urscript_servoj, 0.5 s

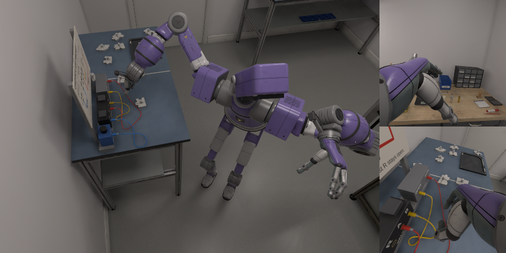R joints 56 139 -57 120 -89 62 -27, 229 -600 139, 38 -12 -92, -77 -59 -24, 18, tips 17 24 107, 17 70 108, 6 43 74, -10 40 66. L joints 49 99 39 133 70 -89 101, 416 342 454, 77 -17 -62, -50 -76 -41, 96, tips 15 12 123, 21 -106 124, 4 -106 125, -13 -107 122. Torso joints 370. Base. Camera 899 147 1172, -52 -27 -81, -51 86 4
servoj([0.9748, 2.4311, -0.9904, 2.0992, -1.5482, 1.0793, -0.4707]) # right
rq_move(208) # right
set_thumb([0.017, 0.024, 0.107]) # right
set_index([0.017, 0.070, 0.108]) # right
set_middle([0.006, 0.043, 0.074]) # right
set_ring([-0.010, 0.040, 0.066]) # right
servoj([0.8636, 1.7202, 0.6856, 2.3182, 1.2141, -1.5535, 1.7630]) # left
rq_move(0) # left
set_thumb([0.015, 0.012, 0.123]) # left
set_index([0.021, -0.106, 0.124]) # left
set_middle([0.004, -0.106, 0.125]) # left
set_ring([-0.013, -0.107, 0.122]) # left
set_torso([0.370])
set_base([0.000, 0.000, 0.0000])

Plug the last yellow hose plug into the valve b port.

servoj([1.1644, 2.4659, -0.9956, 2.1790, -1.5557, 1.2374, -0.5060]) # right
set_thumb([0.016, 0.024, 0.106]) # right
set_middle([0.006, 0.044, 0.073]) # right
set_ring([-0.010, 0.040, 0.065]) # right
servoj([0.8627, 1.7187, 0.6843, 2.3197, 1.2122, -1.5533, 1.7637]) # left
